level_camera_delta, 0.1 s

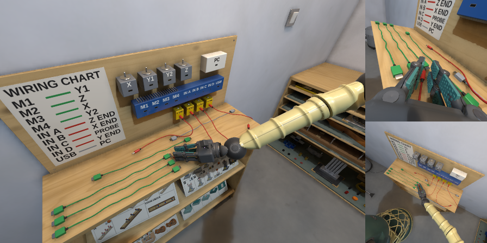R -10 557 451, -95 29 13, 13 -1 99, 18. Camera 1387, 0 64 77, 100 -1 0

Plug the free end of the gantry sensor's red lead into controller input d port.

R500500500500500500482
